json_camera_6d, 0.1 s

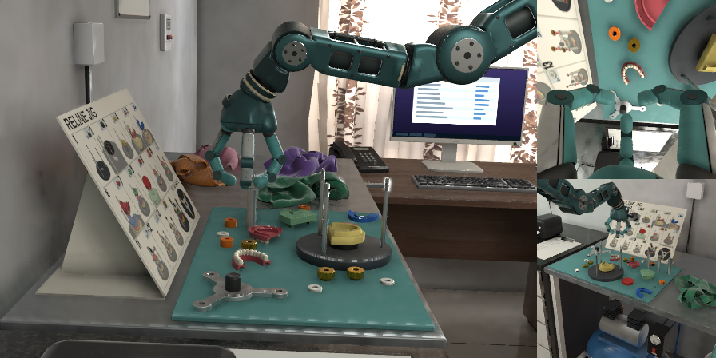R -39 15 1093, -6 99 11, 89 11 -45, 36, tips 0 -26 137, 22 13 136, -22 13 136. Base. Camera 400, 3 -97 -23
{"arm": {"position": [-0.039, 0.015, 1.093], "rotation": [0.454, -0.066, 0.889, 0.889, 0.106, -0.446], "gripper": 0.036, "thumb": [0.000, -0.026, 0.137], "index": [0.022, 0.013, 0.136], "middle": [-0.022, 0.013, 0.136]}, "base": [0.000, 0.000, 0.000]}

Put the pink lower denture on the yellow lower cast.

{"arm": {"position": [-0.036, 0.013, 1.108], "rotation": [0.350, -0.195, 0.916, 0.936, 0.111, -0.334], "gripper": 0.036, "thumb": [0.000, -0.026, 0.136], "index": [0.023, 0.013, 0.136], "middle": [-0.023, 0.013, 0.136]}, "base": [0.000, 0.000, 0.000]}
